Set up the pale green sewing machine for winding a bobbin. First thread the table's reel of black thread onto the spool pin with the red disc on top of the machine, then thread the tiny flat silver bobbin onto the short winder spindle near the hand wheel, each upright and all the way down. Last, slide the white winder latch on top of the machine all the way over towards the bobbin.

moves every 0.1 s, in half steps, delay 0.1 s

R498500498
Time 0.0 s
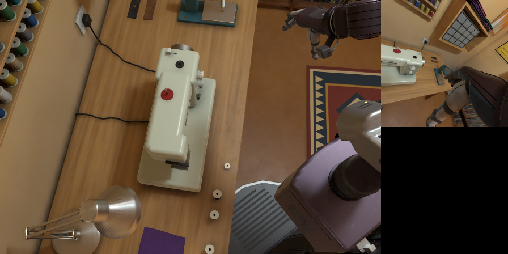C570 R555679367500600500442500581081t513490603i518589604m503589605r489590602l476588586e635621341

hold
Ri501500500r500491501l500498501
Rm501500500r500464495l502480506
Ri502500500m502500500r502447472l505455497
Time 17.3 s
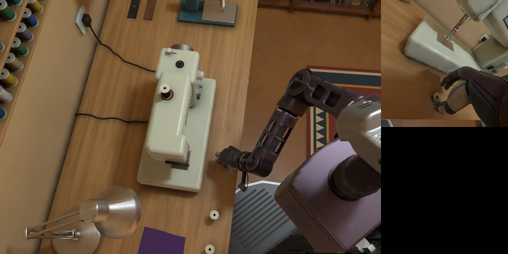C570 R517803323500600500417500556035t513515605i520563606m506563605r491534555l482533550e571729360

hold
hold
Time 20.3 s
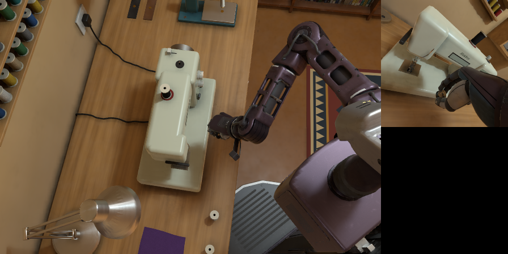C570 R508762340500600500418500557014t513524604i520550605m506551605r492534550l482533545e565695378

R468404552
R465410560r500501499l500501499
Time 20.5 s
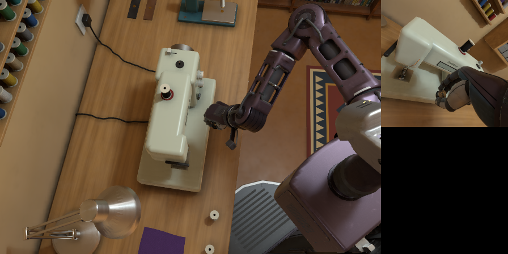C570 R505752344500600500418500557014t513524604i520550605m506551605r492534549l482533544e563681380

R462418567
R455430578
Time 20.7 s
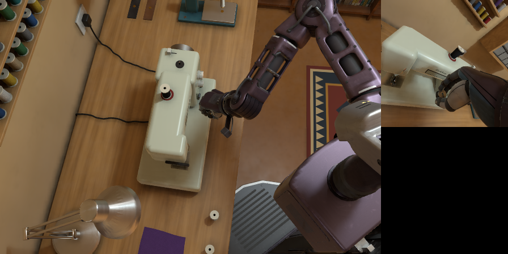C570 R502743350500600500418500557014t513524604i520550605m506551605r492535548l482533543e566672381

R450444585
R447468591m499492497r500501499l500501500
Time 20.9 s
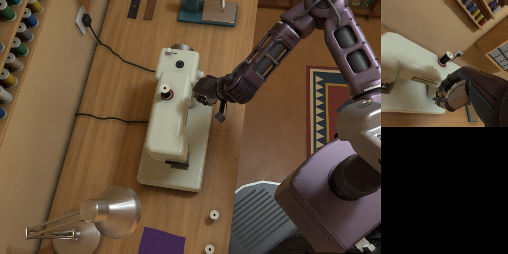C570 R498736358500600500418500557014t513524604i520550605m506551605r492535548l482534543e568666381

R446486593
R448502593e485506496
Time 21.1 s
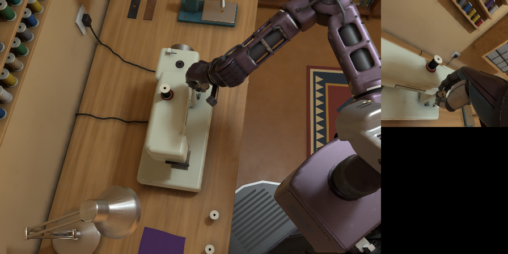C570 R493732367500600500418500557014t513524604i520550605m506551605r492536548l482534543e569664381

R449508587e477510494
R457512574e472512492
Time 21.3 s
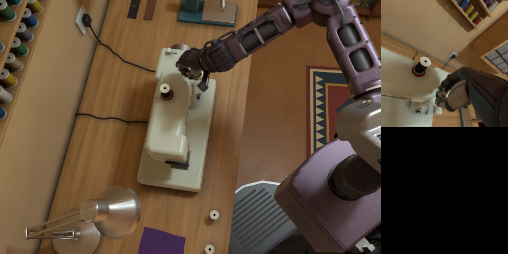C570 R487732377500600500418500557014t513524604i520550605m505551605r492536547l482535543e568664381

R465514558
R476518540
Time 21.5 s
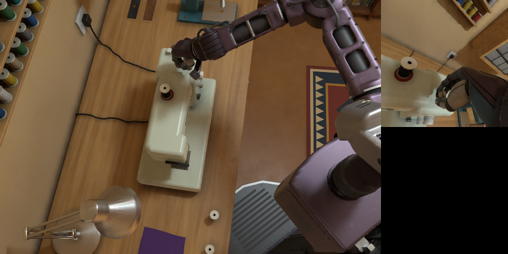C570 R483733385500600500418500557014t513524604i520550605m505551605r492536547l482535543e565665380

R487520522
R495514507
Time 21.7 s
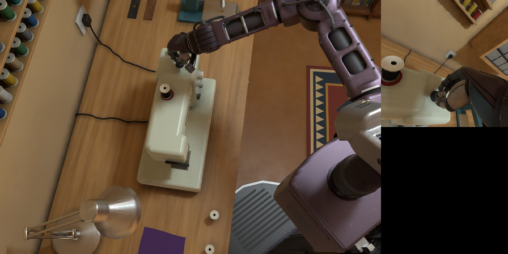C570 R480734390500600500418500557014t513524604i520550605m505551605r492536547l482535543e563667379

R498506500
hold
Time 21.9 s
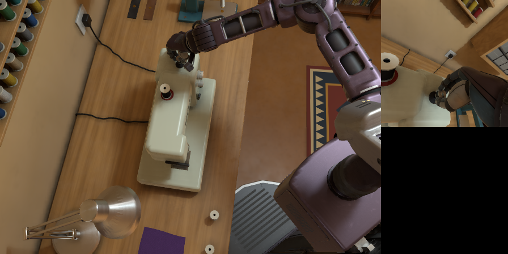C570 R479736391500600500418500557014t513524604i520550605m505551605r492536547l482535543e562669379

hold
hold
